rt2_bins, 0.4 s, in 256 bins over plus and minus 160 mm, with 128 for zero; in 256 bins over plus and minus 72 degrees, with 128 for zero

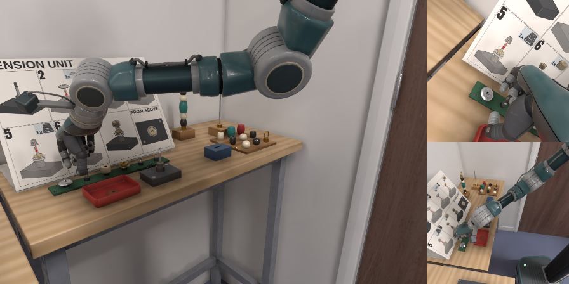R 590 -44 891, 0 4 -100, 98 -20 -1, 22, tips 17 21 107, 17 73 108, 6 43 74, -10 40 66, -21 39 60. Base. Camera 26 254 1154, 54 -78 -31, -82 -57 2

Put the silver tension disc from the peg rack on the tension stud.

0 143 134 115 128 128 128 194 128 128 128 128 128 128 128 128 128 128 128 128 128 128 128 128 128 128
